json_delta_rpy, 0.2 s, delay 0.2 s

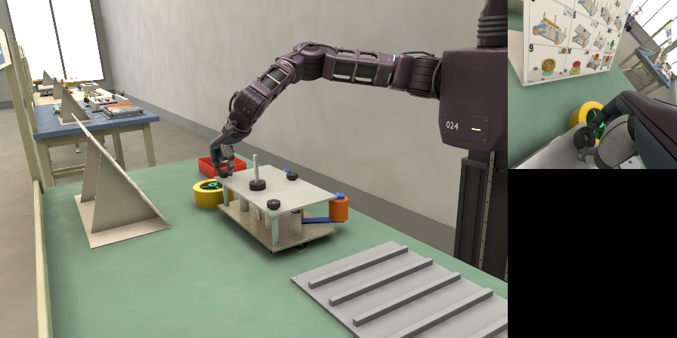R 593 -335 123, 0 0 -100, 40 -92 0, 13, tips 9 21 104, 13 54 105, 6 38 52, -8 36 47, -18 36 43. Base. Camera 967 615 445, -42 -86 -30, -89 46 -7

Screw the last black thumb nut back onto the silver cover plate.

{"arm": {"position": {"x": 0.0, "y": 0.2, "z": -0.7}, "rotation": {"roll": 0.0, "pitch": 0.0, "yaw": 6.6}, "grip": 0.42, "thumb": {"thumb_x": 2.6, "thumb_y": -13.2, "thumb_z": -1.0}, "index": {"index_x": -1.3, "index_y": 13.7, "index_z": 0.0}, "middle": {"middle_x": 0.0, "middle_y": -2.0, "middle_z": 6.1}, "ring": {"ring_x": 0.1, "ring_y": -2.3, "ring_z": 3.2}, "little": {"little_x": -0.3, "little_y": -2.0, "little_z": 4.1}}}
